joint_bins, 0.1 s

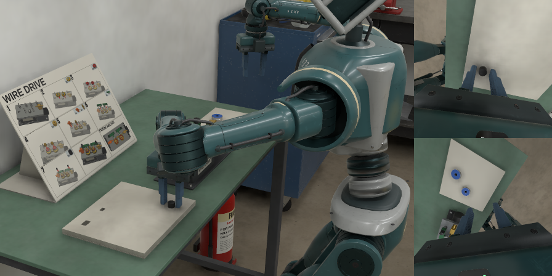R joints 106 73 -94 115 -80 99 -87, 387 -332 186, 0 0 -100, -77 -64 0, 45. L joints 86 58 -104 119 -100 76 -26, 382 234 17, 0 0 -100, 100 3 0, 30. Torso joints 405. Base. Camera -234 1415 791, 37 -83 -41, -91 -42 3

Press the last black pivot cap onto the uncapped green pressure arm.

128 128 128 128 128 128 128 103 128 128 128 128 128 128 128 69 128 128 128 128
